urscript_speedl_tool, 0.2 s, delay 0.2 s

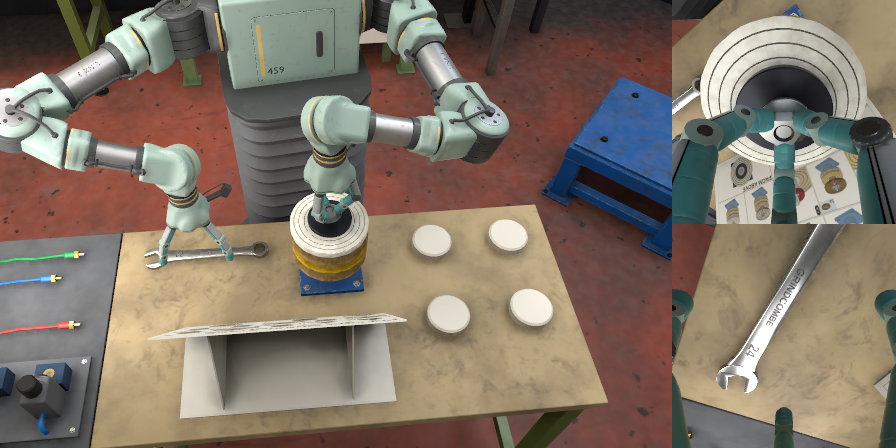R -300 1067 738, 0 100 -4, 10 -4 -99, 142, tips 0 -82 147, 71 41 147, -71 41 147. L -8 920 719, 0 100 0, 100 0 3, 17, tips 0 16 144, 14 -8 145, -16 -9 145. Base. Camera 1936, 0 80 59, 100 0 0

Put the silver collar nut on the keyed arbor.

speedl(in_tool([0.000, 0.000, 0.000, 0.00, 0.00, 0.00]), a=5) # right
rq_move(47) # right
set_thumb([0.000, 0.012, -0.003]) # right
set_index([-0.027, -0.014, -0.002]) # right
set_middle([0.027, -0.014, -0.002]) # right
speedl(in_tool([-0.006, 0.009, 0.000, 0.01, 0.00, 2.11]), a=5) # left
rq_move(250) # left
set_thumb([0.000, 0.000, 0.000]) # left
set_index([0.000, 0.000, 0.000]) # left
set_middle([0.000, 0.000, 0.000]) # left
set_base([0.000, 0.000, 0.00])
